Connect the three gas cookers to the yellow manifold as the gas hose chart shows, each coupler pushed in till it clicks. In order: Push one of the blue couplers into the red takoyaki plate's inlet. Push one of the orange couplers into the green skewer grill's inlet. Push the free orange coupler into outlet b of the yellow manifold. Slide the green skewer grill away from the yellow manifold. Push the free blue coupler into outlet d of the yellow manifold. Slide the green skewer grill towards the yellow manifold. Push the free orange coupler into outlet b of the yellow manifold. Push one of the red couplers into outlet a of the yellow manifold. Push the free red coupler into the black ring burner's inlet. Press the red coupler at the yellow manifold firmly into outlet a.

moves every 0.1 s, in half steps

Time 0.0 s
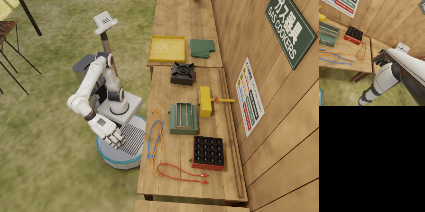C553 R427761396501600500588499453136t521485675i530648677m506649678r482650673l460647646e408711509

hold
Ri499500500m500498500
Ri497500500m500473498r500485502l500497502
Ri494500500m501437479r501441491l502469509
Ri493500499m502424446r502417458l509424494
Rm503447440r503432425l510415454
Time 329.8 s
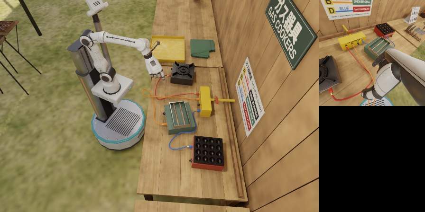C553 R497781549515593534546524414068t521505677i521627678m509562605r486557593l469555585e367712572

R545522498496512498500i500497500
R563534495494516499500t501514500i501487500m500500497r500500498l501501497
R573540493492518499500t500504500i500497500m500501500r500500501l501500500
R579544493491520496500t500507500i500495500m500500501r500500501
R584546493491524496500t500505500i500493498
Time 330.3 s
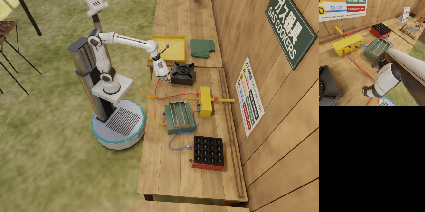C553 R515790547520594526532518407055t521515677i521620678m509562605r486557594l470555584e385710569

R586546494491524496500t501509495i500489491
R586546492491522496500t501510486i501488484
R586548492491522496500t501509483i502489482
R586552492491522496500t499503491i501496489
R584558493491520496500t501505491i501497495
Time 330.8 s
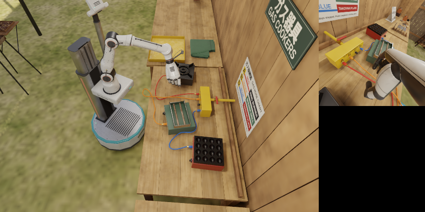C553 R539804545526596513512510401031t522529661i523601658m509562606r486557594l470555585e414716569

R580560491491520496500t501509494i500497499
R575560489491518496500t502510495i501496499
R570560489490516498500t501508499i501494500
R561554490492514499500t501505500i501495500
R552546490493512497500i500495500
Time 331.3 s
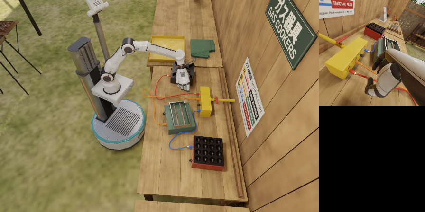C553 R560821542527596501495502400016t524541655i524595657m509562606r486557594l470555585e440731571

R543536492495510496500i500495500
R535528495497506497500
R519514497t500499499i500499499
R503502499498502499500t500502498i501495498m500500498r500500498l500501498
Rt500501500i500499500m500501500r499500500l500501500
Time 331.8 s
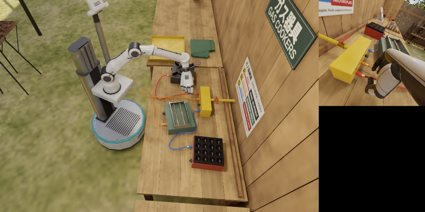C553 R568828540528596496490499401013t524542654i525591656m509561605r486557594l470555585e449740572

Rt500501500i500498500
Ri500501501m500500501r500500501l500500501
Rm500500501
R496496498
Rt500500501
hold
R498496499
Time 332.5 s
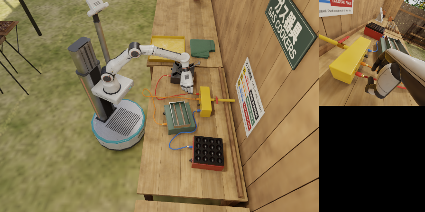C553 R567827540528596496489499401011t525543655i525589657m509562605r486557594l469556585e449740572

hold
hold
R511504496
R527512494
R538520493
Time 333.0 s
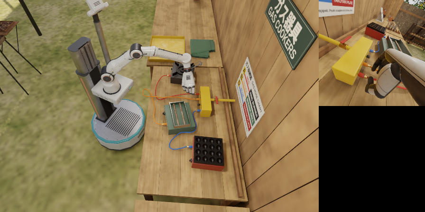C553 R572829540528596496489499401011t525543655i525589657m509562605r486557594l469556585e452743572

R540522493501498498500
R530528496
R519532497501500498500
R509530500
R504524500
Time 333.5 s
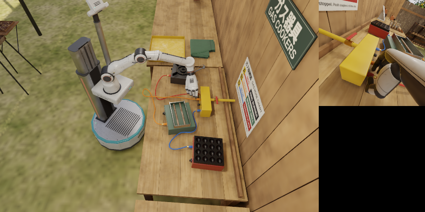C553 R579837539528596496489499401011t525543655i525589657m509562605r486557594l469556585e459753572

R502512501
hold
R496502498i499502500
hold
Rt500503500i500498501
Rt499506500i500496501
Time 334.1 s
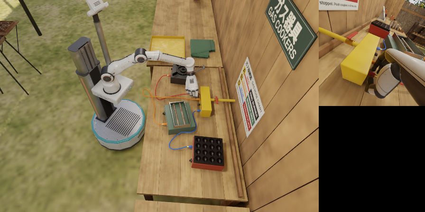C553 R579838539528596496490499401010t525544655i525588656m509562605r486557594l469556585e460754572

hold
Rt500504500i501495500
Rt501498500i501494500
Rt500498499
Rt500503498i500497498m500500499l501500499
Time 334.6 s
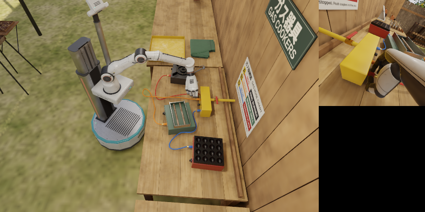C553 R579839539528596496490499401005t524546655i526582658m509562605r486557594l469556585e460754572

Rt501512495i501492495m500500496r500501496l501500497
Rt502519492i503486491m500499495r500500496l501500496
Rt502519492i503485491m500500495r500500496
Rt502519492i503483491m500500495r500500496l501501496
Rm500500496r500500496
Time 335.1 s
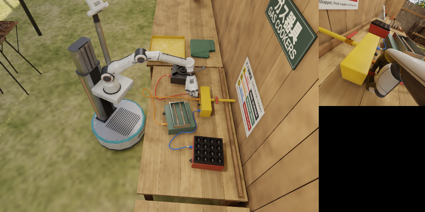C553 R579839539528596496490499401001t524549654i526581656m509562599r486557588l470556580e460754572

Rm500500496r500501496l501501497
Rm500500496r500501496l500501497
Rm500500496r500501496l500501497
Rm500500496r499501496l500501497
hold
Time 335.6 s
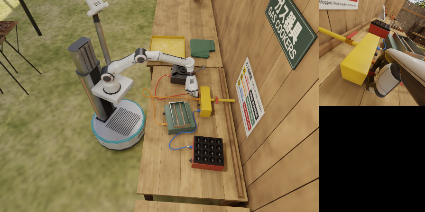C553 R579839539528596496490499401001t524549654i526581657m509562592r486558582l470558575e460754572

Rm500501497r499502498l500501498
R501498498
R503498497500502500500m500502499r500502498l500501499
R508498497500504500500
R512498498501506498500
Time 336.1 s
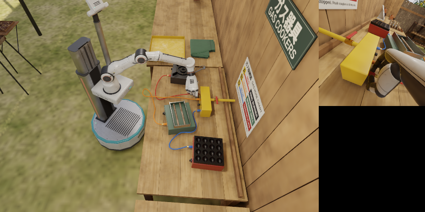C553 R579839539528596496488499401002t523550654i526581657m509564589r486560580l469560572e461756572

R513498499501506498500
R514498497500506500500
R512498498
R510500498500502500500
hold
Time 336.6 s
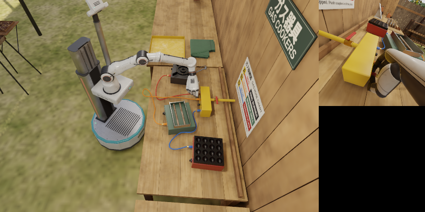C553 R581839539528596495482500402001t520550654i526581656m509564589r486560579l469560572e463760572

hold
hold
R501500498499496502500
R496500498499494502500
R493500497500494500500
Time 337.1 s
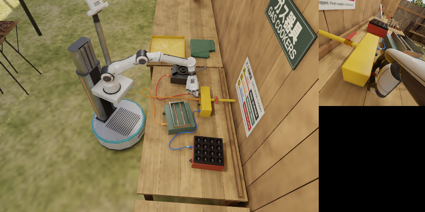C553 R580839539529596495485499401001t521550654i526581656m509564589r486560579l469560572e462758572

R490500498500494500500
R487500499499494502500
R487498499501496503500
R487498499502498501500
hold
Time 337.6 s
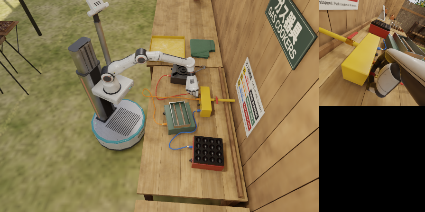C553 R580839539528596496489500401002t524549655i526581656m509564589r486560579l469560572e460755572

hold
Rt501518490
hold
hold
R496498498500504500500
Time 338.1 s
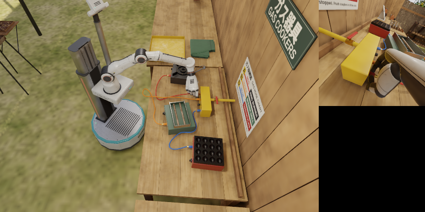C553 R579839539528596496489500401002t524549655i526580656m509564589r486560579l469560572e460755572

R501498498500506500500
R505498498501506498500
R508498497501506498500
hold
hold
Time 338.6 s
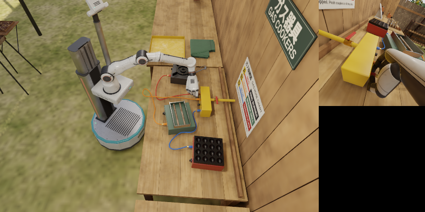C553 R580839539528596495484500401002t521550654i526581656m509564589r486560579l469560572e462759572

R501496498500498500500
R498496499500496500500t503513494i503487493
Rt501505498i501495498
Rt500499500i499500500
R500496500500498500500i499501500
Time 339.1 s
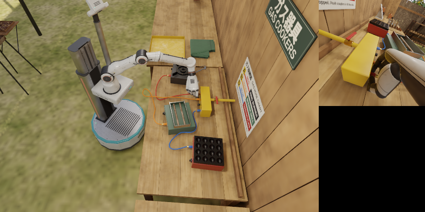C553 R580838539528596496485500401004t521548654i526582657m509564589r486560579l469560572e462757572

Rt500499500i500502500
Rt500498500i500502500
Rt500496500i500504499
Rt500496500
Rt501498500i499504500m500499504r500499502l500499502
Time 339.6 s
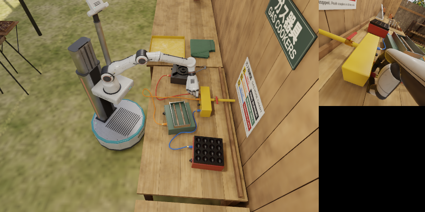C553 R580838539528596496486500401010t520544654i526585656m509564589r486560579l469560572e462757572

Rt501501500m500499505r500498503
Rt501502500i499503501r500499502l500499502
Rr500500502l501500502
Ri499503501r500500502l501499502
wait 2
R494482499
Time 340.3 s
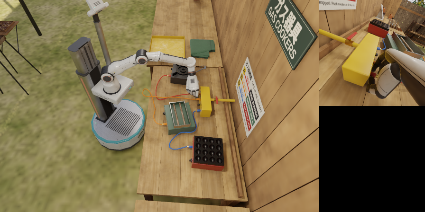C553 R580838539528596496486500401009t522545654i525587656m509563594r486559584l469558576e462757572

R488464502t501500500i499504501m500499503r500499502l501500502
R477454503t502500500i500502500m500499507r500500504l500500502
R467460505500498500500t502499501i500500499m500499508r500500505l500499502
R459466504500496500500m500500506r499501505l500499502
R454474502499496502500t501499500i500499500r500500503l500500502
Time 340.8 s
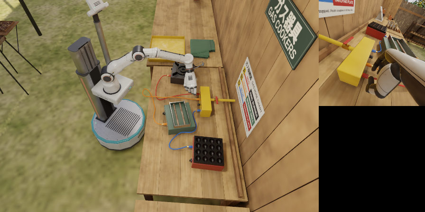C553 R574829540529596496488500401010t524544655i525590656m509562603r486559589l469557579e455746572

R456482501499498502500t501499500m499500503r500500503l501500502
R466488503499498502500l501500502
R480494502r500499502l500500502
Rl500500502
Rr500499501l500500502
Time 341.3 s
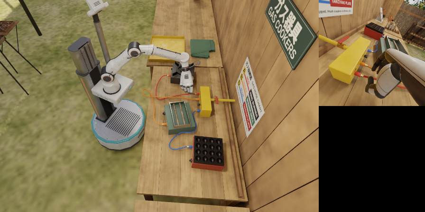C553 R567827540528596496489499401011t524544655i525590657m508561605r486558593l469557582e449739572

R496496498500500500500
R496496498l501499501
Rl501499501
R496494498t500497500i500502500
R482476501503496499500
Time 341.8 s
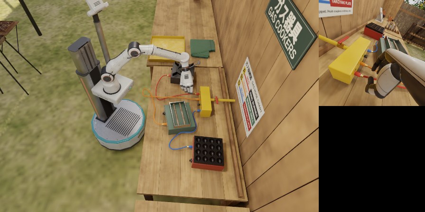C553 R567826540528596496489499401012t524543655i525591657m508561605r486557594l470556584e448739572

R466452503504492500500
R448432504504488500500t499495500i499505500
R437424505506486501500t500498500i500502500
R428426510508484501500t499494500i499506499
R422432514508482501500t500499500i500501500
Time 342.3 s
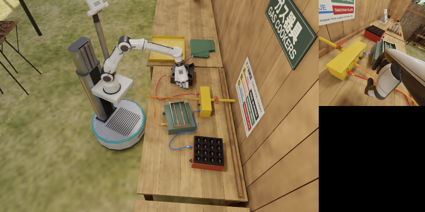C553 R553809542529596504501504400020t524537655i524596657m508562605r486557594l470556584e430724570

R414440513510480502500t500494500i499506500
R404444510510480502500t500499500i500501500
R401450511509480504500t498494505i498506505
R402456514509478504500t497497506i499501500
R400458515511478505500t497494508i498506508
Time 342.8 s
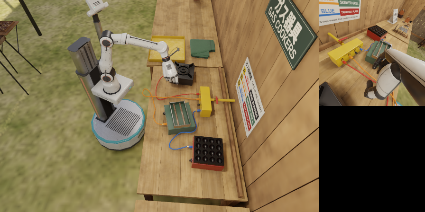C553 R528795547526595517521512403030t522530659i523602659m508562605r486557594l470556584e399712569

R396456514511478505500t499497505i499503505
R398454514509478504500t498496508i499508514
R404458515509480504500t501497506i500501505
R414462513508482506500t500496507i500505509
R424464508508482506500t502498503i500501500
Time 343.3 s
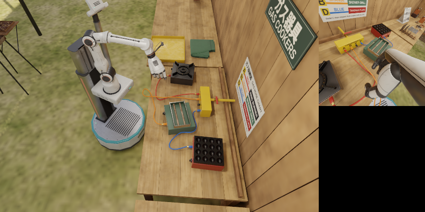C553 R501784551520594529539520410040t521524670i521609672m508562605r486557594l470556584e369712571

R440472507507486505500t501497505i500506506
R456480505505490504500t500491504i500510503
R477488503503494503500t501485504i500515503
R494496499t500482502i500516501
Rt500481501i500516500
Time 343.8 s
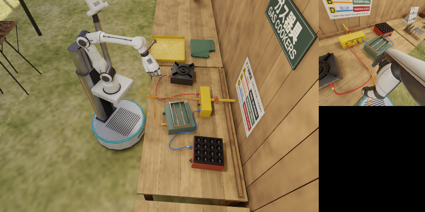C553 R491780553516593534546524414065t522508677i521627678m508562605r486557594l470556584e360714573

Rt499483500i500512501
Rt500483498i501515498
hold
Ri500506498
R501500498
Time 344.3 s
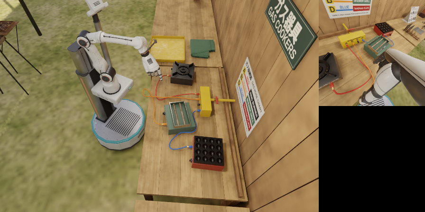C553 R491780553515593534546524414096t522485675i522644678m508562605r486557594l470556584e360714572

Rt500499500
hold
hold
hold
hold
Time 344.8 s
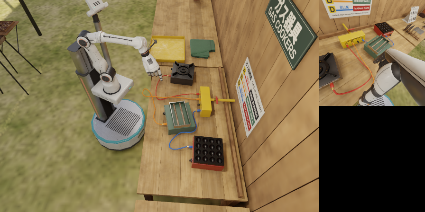C553 R491780552515593534546524414098t522484675i521646677m508562605r486557594l470556584e361713572

hold
hold
hold
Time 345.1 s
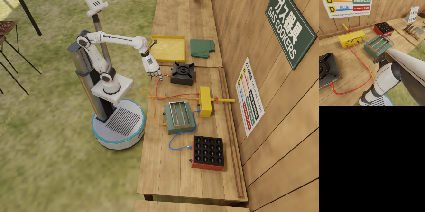C553 R491780552515593534546524414098t522484675i521646677m508562605r486557594l470556584e361713572

hold
hold
hold
hold
hold
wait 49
done
